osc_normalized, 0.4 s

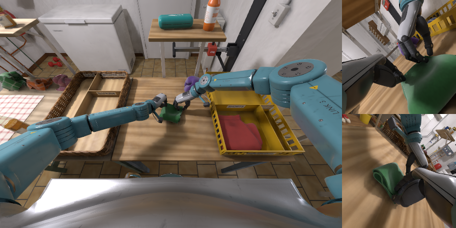R 521 -60 27, 0 3 -100, 9 100 3, 12, tips 15 33 124, 21 61 125, 4 60 125. L 550 37 26, 31 -22 -92, -84 38 -38, 0, tips 13 -49 122, 21 -44 124, 7 -51 127. Base. Head 0 57. Camera 126 0 582, 54 0 -84, 0 -100 0

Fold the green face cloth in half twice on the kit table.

[0.000, 0.000, 0.000, 0.000, 0.000, 0.000, 0.74, 0.000, 0.000, 0.000, 0.000, 0.000, 0.000, 0.000, 0.000, 0.000, -0.023, 0.013, 0.167, 0.001, 0.000, -0.012, 1.00, 0.000, 0.000, 0.000, 0.000, 0.000, 0.000, 0.000, 0.000, 0.000, 0.000, 0.000, 0.000, 0.000, 0.000]
